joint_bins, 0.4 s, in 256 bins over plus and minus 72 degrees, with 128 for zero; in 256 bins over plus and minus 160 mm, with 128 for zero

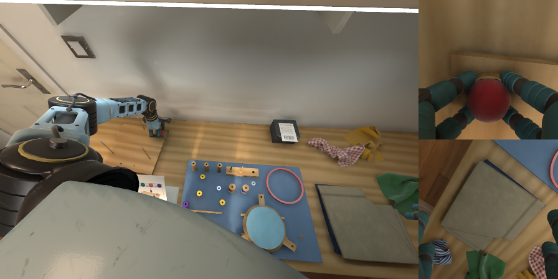R joints 88 94 -90 113 90 -88 -41, 378 -440 322, 0 0 -100, 50 87 0, 112, tips 19 -66 131, 19 66 131, -19 66 131, -19 -66 131. L joints 43 61 -80 57 88 -52 19, 420 515 34, 0 0 -100, -91 -42 -1, 20, tips 19 18 130, 19 -18 130, -19 -17 130, -19 17 130. Torso joints 843. Base. Head 29 57. Camera 113 33 749, 47 26 -84, 48 -88 0

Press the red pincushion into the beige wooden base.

128 128 128 128 128 128 128 255 128 128 128 128 128 128 128 128 128 128 128 128 128 129 128 129 128 128 129 45 128 131 128 126 124 129 126 122 131 127 134 131 128 128 128 128 128 128
